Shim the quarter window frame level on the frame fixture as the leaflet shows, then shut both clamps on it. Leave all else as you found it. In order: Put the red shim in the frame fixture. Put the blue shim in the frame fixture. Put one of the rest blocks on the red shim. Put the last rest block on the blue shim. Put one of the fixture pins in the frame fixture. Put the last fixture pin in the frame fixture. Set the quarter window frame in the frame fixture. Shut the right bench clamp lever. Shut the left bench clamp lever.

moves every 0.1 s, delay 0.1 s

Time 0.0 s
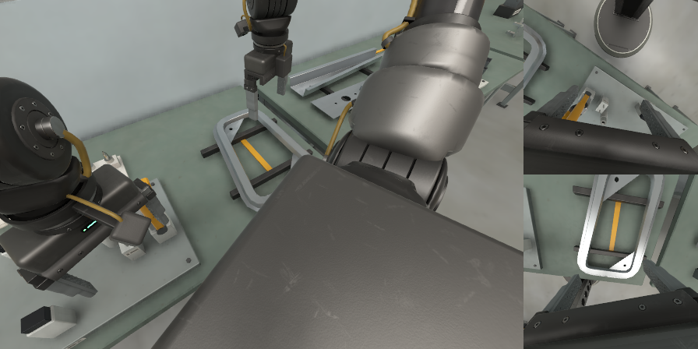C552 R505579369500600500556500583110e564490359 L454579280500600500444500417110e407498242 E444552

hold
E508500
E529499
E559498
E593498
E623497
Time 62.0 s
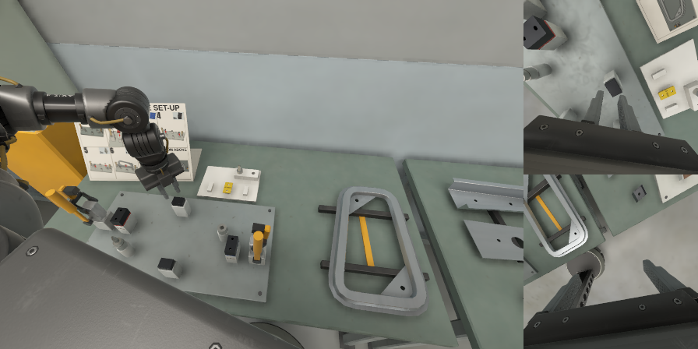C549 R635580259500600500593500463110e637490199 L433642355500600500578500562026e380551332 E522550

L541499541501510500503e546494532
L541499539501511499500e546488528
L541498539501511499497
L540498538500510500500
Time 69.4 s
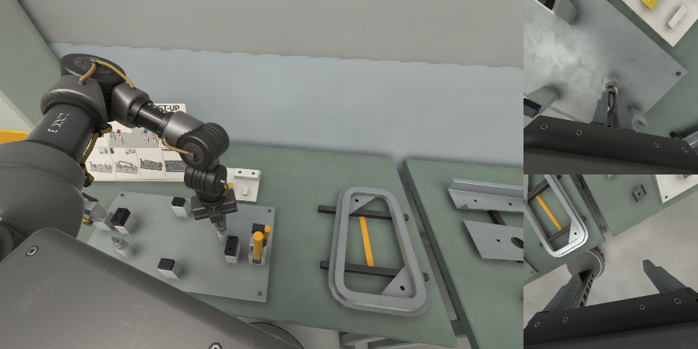C549 R635580259500600500593500463110e637490199 L471649332500600500597500525010e421555354 E522550

L500505500
L500505501
L500503501
hold
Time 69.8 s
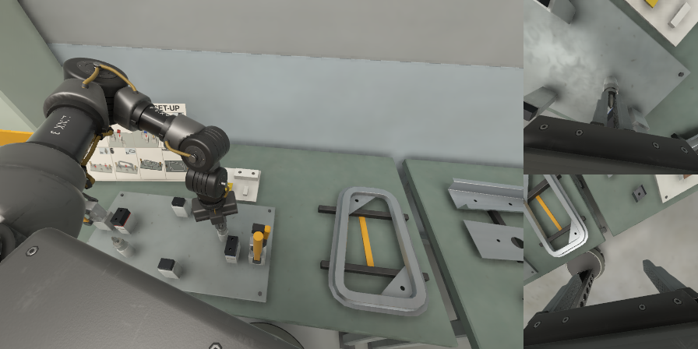C549 R635580259500600500593500463110e637490199 L471652332500600500597500525010e421556354 E522550

hold
L500500500
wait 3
R500500500500500500460 L500500500500500500515
R500500500500500500460 L500500500500500500511
R500500500500500500460
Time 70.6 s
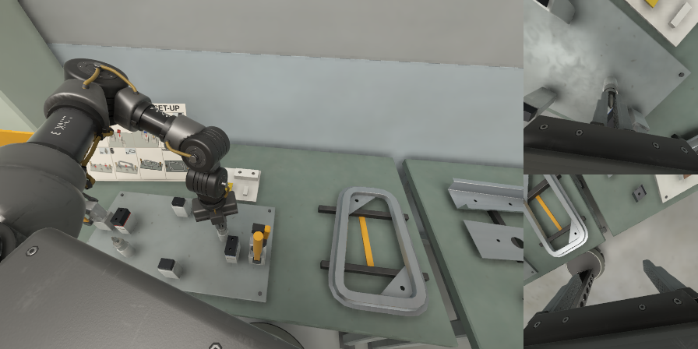C549 R635580259500600500593500463110e637490199 L471652332500600500597500525010e421556354 E522550

R500500500500500500460
R500500500500500500473
hold
hold
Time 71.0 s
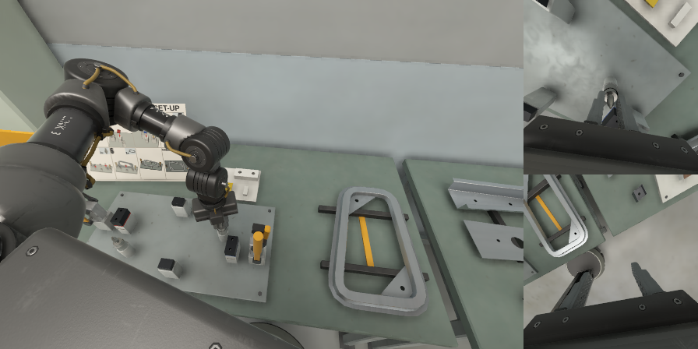C549 R635580259500600500593500463071e637490199 L471652332500600500597500525021e421556354 E522550

hold
L500496500
L500485500
L502473500500501500500
Re500500500 L506463499500502500500e507466502
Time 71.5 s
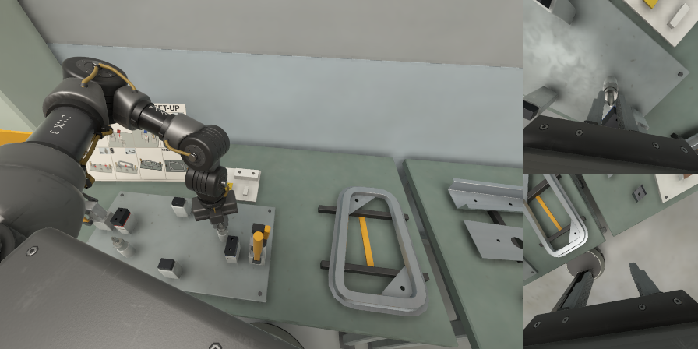C549 R635580259500600500593500463066e637490199 L471650332500600500597500525021e421555354 E522550

L515463498500504500507e520459503
L532475496500507501500e540469506
L547488495500509501512e556485506
L557497493499510500500e561496504
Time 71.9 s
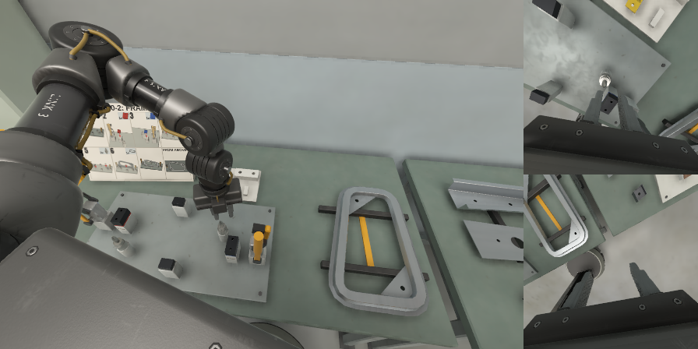C549 R635580259500600500593500463066e638490200 L477636332500600501598500519028e429541355 E522550

L560499493499510500505
L558501491500510500500
L557501490500510500506
R499499499 L556501490500509499500
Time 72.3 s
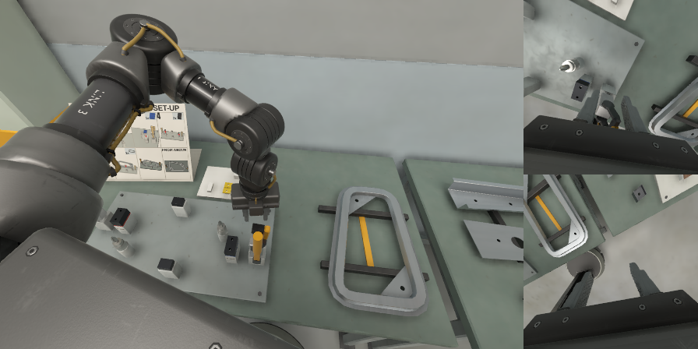C549 R635580259500600500593500463066e637490199 L500635329499600500600501505040e453540356 E522550

L555500491500509499505
L555499490500510499500e550498484
L556499489500510500506
L557499490501510499500
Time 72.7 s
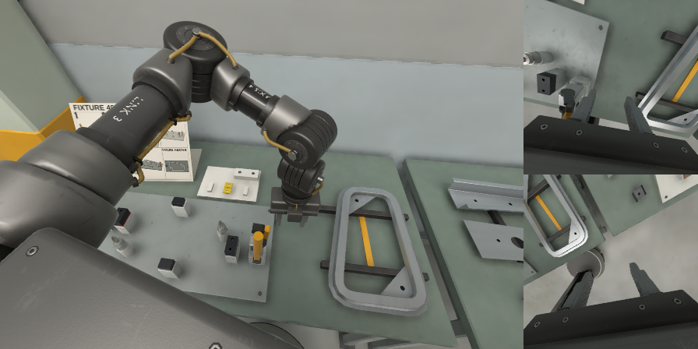C549 R635580259500600500593500463066e637490199 L523636325500600500600500492051e475541351 E522550

L557500489500509499506
L557501490500509499500
L555504490500509500503
L544511493501508500500
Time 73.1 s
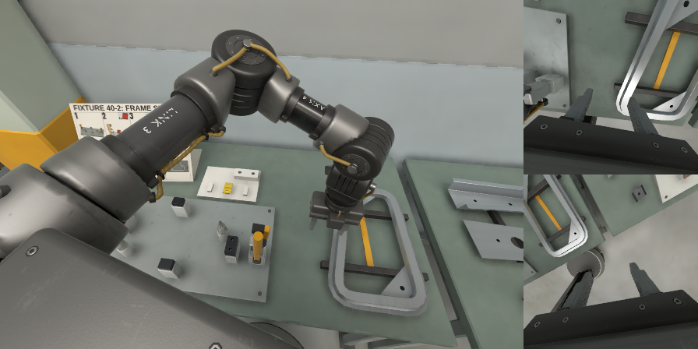C549 R635580259500600500593500463066e637490199 L547636320500600499598500478063e495542341 E522550

L532519495501506499500
L515527498
L504532500
L498535501
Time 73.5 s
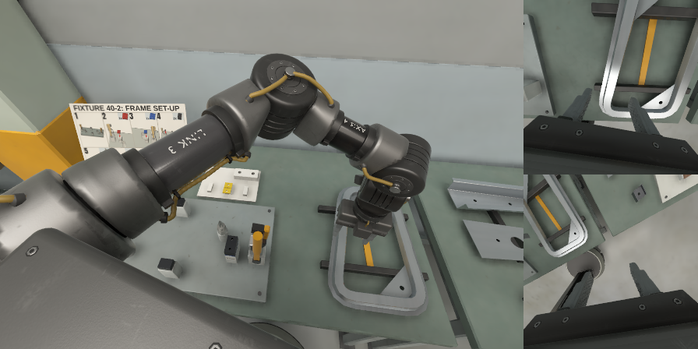C549 R635580259500600500593500463066e637490200 L561643318500600500595500470066e507548332 E522550

L498533501
L500528500500500500500e503517495
L501520499
L500510499
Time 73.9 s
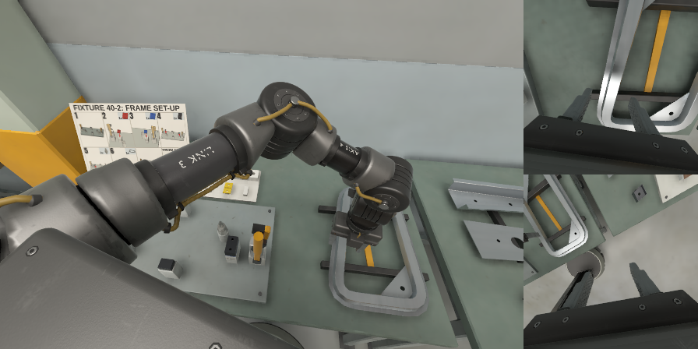C549 R635580259500600500593500463066e638491199 L561655318500600500595500470066e509557330 E522550

hold
hold
hold
hold
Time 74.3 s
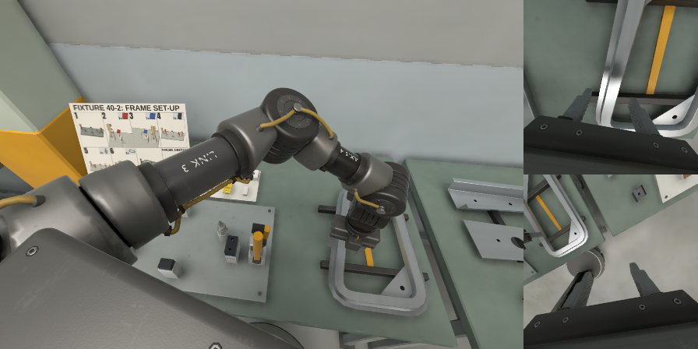C549 R635580259500600500593500463066e637490199 L561659318500600500595500470066e509558329 E522550

hold
R502501500501499501500
R505502500502498501500 L500500500
R508504499503497502500
